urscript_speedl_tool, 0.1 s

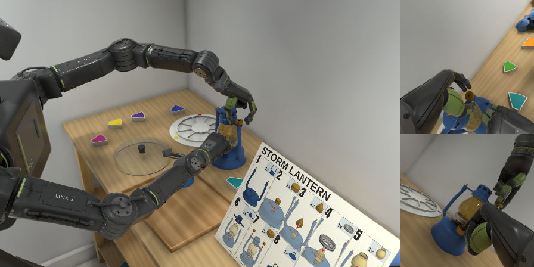R 54 801 1183, 39 72 57, 41 -70 59, 0, tips 21 44 81, 17 47 124, 6 44 74, -10 40 66, -22 38 60. L 111 682 1176, 0 100 0, -98 0 -18, 34, tips 15 -22 124, 24 -71 125, 6 -72 125, -10 -41 61, -22 -40 55. Base. Camera 870, -1 53 85, 100 2 0

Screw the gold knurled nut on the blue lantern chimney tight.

speedl(in_tool([0.000, 0.000, 0.000, 0.00, 0.00, 0.00]), a=5) # right
rq_move(255) # right
set_thumb([0.000, 0.000, 0.000]) # right
set_index([0.000, 0.000, 0.000]) # right
set_middle([0.000, 0.000, 0.000]) # right
set_ring([0.000, 0.000, 0.000]) # right
set_little([0.000, 0.000, 0.000]) # right
speedl(in_tool([0.007, -0.004, -0.041, 0.00, 0.00, -0.44]), a=5) # left
rq_move(164) # left
set_thumb([0.000, 0.000, 0.000]) # left
set_index([0.000, 0.000, 0.000]) # left
set_middle([0.000, 0.000, 0.000]) # left
set_ring([0.001, -0.003, 0.012]) # left
set_little([0.000, 0.000, 0.000]) # left
set_base([0.000, 0.000, 0.00])
